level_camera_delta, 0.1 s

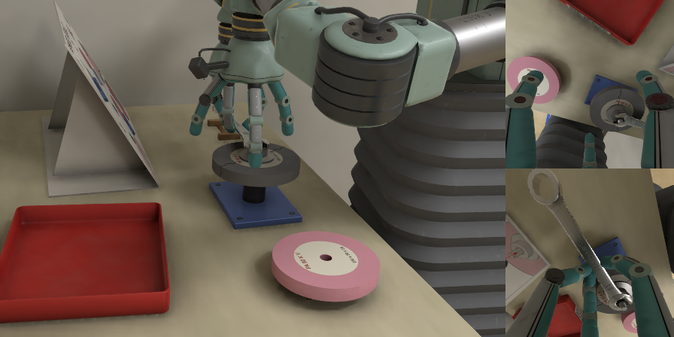R -14 375 1053, 1 100 0, 76 0 -65, 9, tips 0 -6 145, 24 12 146, -5 3 145. L 11 324 861, 0 100 0, -93 0 36, 142, tips 0 82 147, 71 -41 147, -71 -41 147. Base. Camera 493, 3 40 92, 100 -6 0

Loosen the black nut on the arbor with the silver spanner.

R496499507500500500506t500520486i470485482m527484476 L501501505500512500499t500496501i495503502m505503501 B500500500
